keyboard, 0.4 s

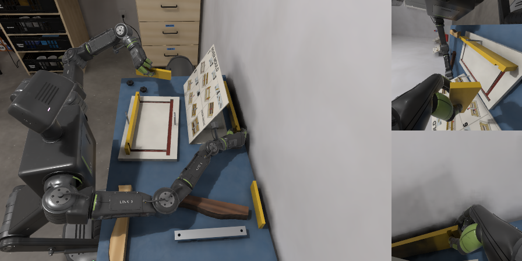R 235 899 758, 24 43 87, 97 -16 -19, 15, tips 15 26 125, 15 68 125, 6 43 74, -10 40 66, -22 39 59. L -182 758 990, 71 71 1, -1 0 100, 5, tips 12 -34 124, 24 -53 125, 8 -56 126, -10 -43 56, -22 -42 51. Base. Camera 946, 3 77 64, 100 -4 0

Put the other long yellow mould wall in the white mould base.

R> a1 w2 x1 thumb 0 4 0 index 0 -2 0 L> x5 thumb 1 0 -1 middle 0 -1 0
